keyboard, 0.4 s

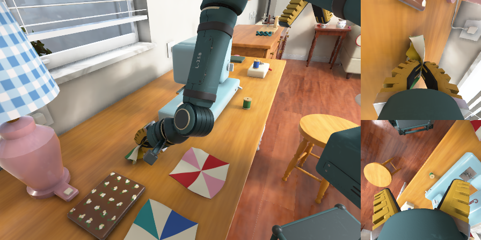R 338 88 603, 0 100 0, -96 0 -28, 87. L -116 353 436, -70 60 39, -53 -80 29, 2. Camera 402, -2 54 84, 100 4 0

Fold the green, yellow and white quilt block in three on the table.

L> d4 r11 s2 z2
